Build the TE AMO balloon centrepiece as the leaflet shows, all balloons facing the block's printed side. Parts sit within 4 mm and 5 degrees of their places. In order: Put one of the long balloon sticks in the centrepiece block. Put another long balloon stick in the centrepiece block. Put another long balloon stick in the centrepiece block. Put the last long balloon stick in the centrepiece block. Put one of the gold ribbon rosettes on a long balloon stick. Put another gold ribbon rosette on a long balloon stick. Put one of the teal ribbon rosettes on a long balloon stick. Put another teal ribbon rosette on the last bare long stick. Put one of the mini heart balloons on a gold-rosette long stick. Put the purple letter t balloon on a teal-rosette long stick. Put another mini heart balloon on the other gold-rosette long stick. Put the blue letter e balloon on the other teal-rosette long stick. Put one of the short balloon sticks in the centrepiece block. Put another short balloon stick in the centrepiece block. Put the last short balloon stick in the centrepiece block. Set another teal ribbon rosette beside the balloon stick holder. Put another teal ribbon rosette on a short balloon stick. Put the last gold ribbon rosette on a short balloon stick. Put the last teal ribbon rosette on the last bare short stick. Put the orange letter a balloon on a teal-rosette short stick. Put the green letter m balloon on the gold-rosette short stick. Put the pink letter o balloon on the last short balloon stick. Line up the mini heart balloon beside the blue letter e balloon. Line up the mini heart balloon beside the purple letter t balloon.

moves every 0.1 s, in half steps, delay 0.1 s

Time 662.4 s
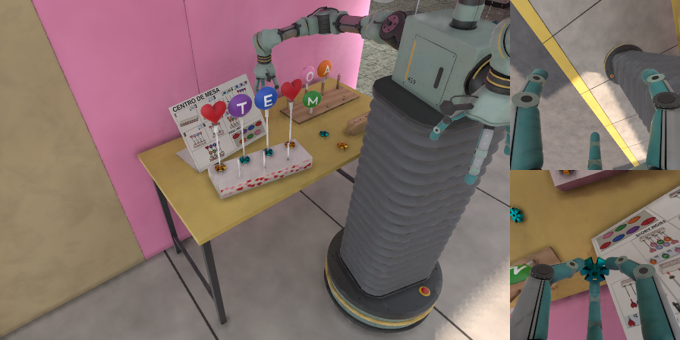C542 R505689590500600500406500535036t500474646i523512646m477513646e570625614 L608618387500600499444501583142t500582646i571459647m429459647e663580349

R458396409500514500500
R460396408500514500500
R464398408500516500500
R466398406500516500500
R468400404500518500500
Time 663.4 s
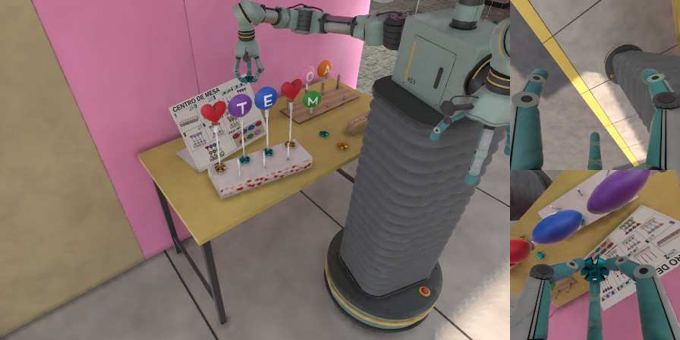C542 R490652553500600500417500555036t500474646i522513646m477513646e545615592 L608618387500600499444501583142t500582646i571459647m429459647e663580349

R496450370500526502500e454436417
R501466366500528502500
R507494365500530500500
R511520369500530500500
R510552381498530500500
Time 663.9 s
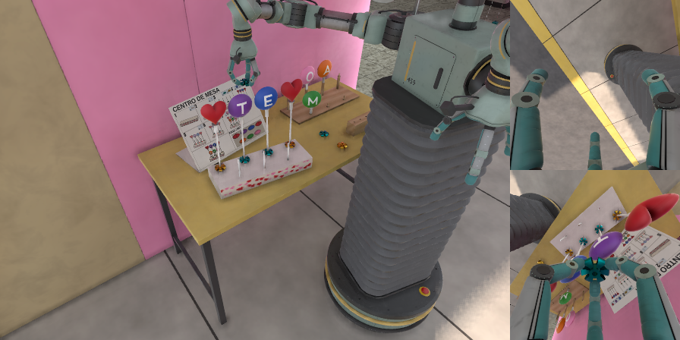C542 R488644523500600500430500571036t500474646i523513646m477513646e534603572 L608618387500600499444501583142t500582646i571459647m429459647e664580349

R507576395498528502500
R503602420498528502500e480566439 Le494498500
R500618440498526502500e487582451
R494628462498522500500
R487632481498520500500
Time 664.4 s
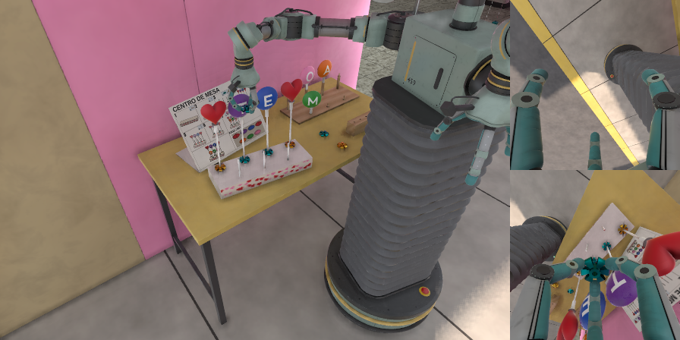C542 R488659505499600500444499583036t500474646i523512646m477513646e530611562 L608618387500600499444501583142t500582646i571459647m429459647e663580349

R480634501500518500500
R477634516500516502500
R474626526500514502500
R476616532498510502500
R482598527498508502500i497497500m504497498
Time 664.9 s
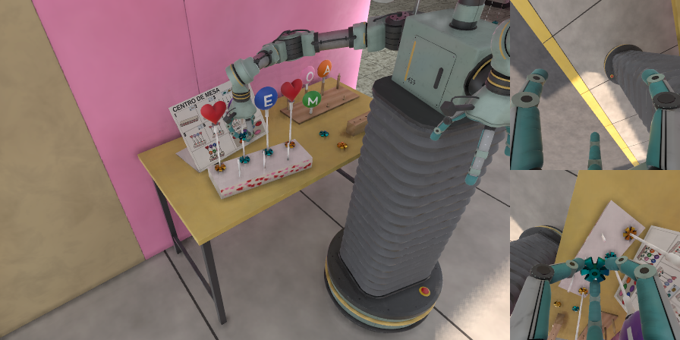C542 R484687505500600500455500590036t500474646i523512646m477513646e531627558 L608618387500600499444501583142t500582646i571459647m429459647e664580349

R491578519
R499548510500502502500
hold
R502506502
hold
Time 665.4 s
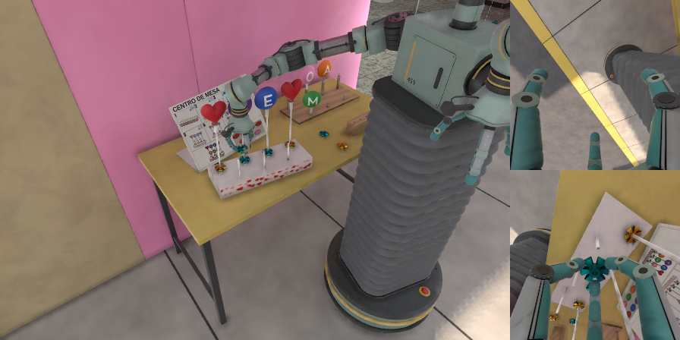C542 R481702508499600500459500591036t500474646i523512647m478513646e533635557 L608618387500600499444501583142t500582646i571459647m429459647e664580349

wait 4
R502496504
hold
Ri497498498m502497499
hold
hold
